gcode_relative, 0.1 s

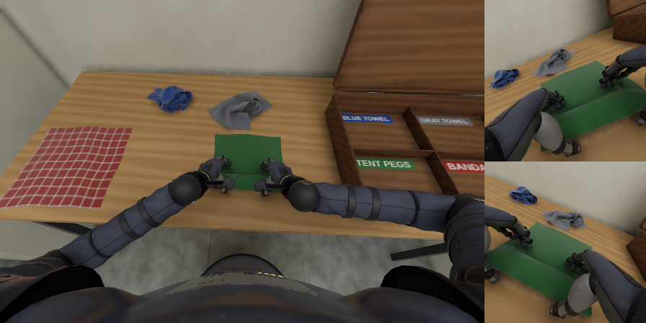R 420 -71 19, 10 32 -94, 99 -4 9, 80, tips 15 -1 124, 21 94 125, 4 94 125, -12 95 122, -27 96 107. L 428 53 19, 7 -33 -94, -99 4 -9, 80, tips 15 0 124, 21 -94 125, 4 -95 125, -12 -95 121, -28 -96 107. Base. Head 0 58. Camera 119 0 621, 53 0 -85, 0 -100 0

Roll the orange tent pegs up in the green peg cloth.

T1 G91 G1 X-1.1 Y0.1 Z-0.4 A0.0 B-0.4 C0.0 S55.9
T1 M100 (thumb) 0.0 3.9 0.0
T1 M100 (index) 0.0 -4.5 0.0
T1 M100 (middle) 0.0 -4.5 0.0
T1 M100 (ring) 0.0 -4.5 0.0
T1 M100 (little) 0.0 -3.5 0.7
T2 G91 G1 X-0.6 Y0.0 Z0.1 A0.0 B-0.2 C0.0 S56.3
T2 M100 (thumb) 0.0 -4.1 0.0
T2 M100 (index) 0.0 4.6 0.0
T2 M100 (middle) 0.0 4.5 0.0
T2 M100 (ring) -0.5 4.7 0.0
T2 M100 (little) 0.0 4.5 1.0
